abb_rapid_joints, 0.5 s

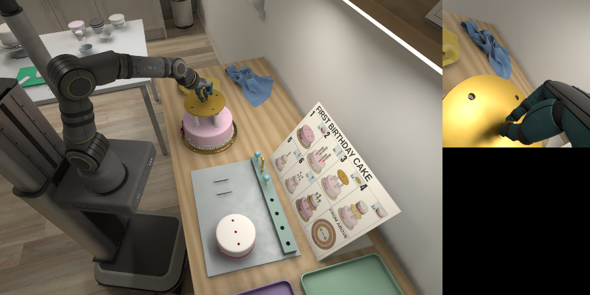R joints 2 9 51 114 -26 26 27, 371 331 197, 0 0 -100, 76 64 0, 0, tips 14 28 105, 14 44 106, 5 38 53. Torso joints 530. Base. Camera 560 -465 882, -11 63 -77, 99 12 -4
MoveAbsJ [1.7,8.8,51.3,113.6,-26.0,25.9,26.8], vmax, fine, tool0;
g_MoveTo 0.3;
Set_thumb [14.2,28.2,105.3];
Set_index [14.5,44.5,105.8];
Set_middle [5.2,37.8,53.1];
Set_torso [530.1];
Set_base [0.0,0.0,0.0];

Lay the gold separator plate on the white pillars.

MoveAbsJ [2.7,9.1,51.9,113.6,-24.9,25.5,24.5], vmax, fine, tool0;
g_MoveTo 0.2;
Set_thumb [14.9,39.6,101.9];
Set_index [14.8,39.3,103.7];
Set_middle [5.2,37.8,53.0];
